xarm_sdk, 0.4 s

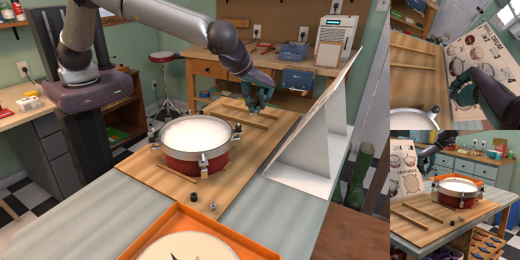R 665 255 150, 0 0 -100, 39 92 0, 0, tips 16 40 124, 24 52 125, 7 52 126, -10 43 56, -22 41 51. Base. Camera 1039 -318 469, -64 58 -50, 69 72 -5
arm.set_servo_cartesian([665.0, 254.7, 150.4, -180.0, -0.1, 157.0])
arm.set_gripper_position(0)
arm.move_thumb(15.6, 40.1, 123.8)
arm.move_index(23.9, 52.0, 124.9)
arm.move_middle(7.2, 52.5, 125.7)
arm.move_ring(-10.0, 42.9, 55.6)
arm.move_little(-21.8, 41.0, 50.9)
base.move(0.0, 0.0, 0.0)

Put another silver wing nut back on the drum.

arm.set_servo_cartesian([641.9, 216.3, 141.2, -180.0, -0.1, 141.9])
arm.move_thumb(16.2, 52.6, 119.1)
arm.move_index(22.2, 46.7, 122.9)
arm.move_middle(5.2, 44.7, 122.2)
arm.move_ring(-10.2, 43.5, 55.3)
arm.move_little(-21.4, 41.1, 50.7)
base.move(0.1, -0.1, 0.0)
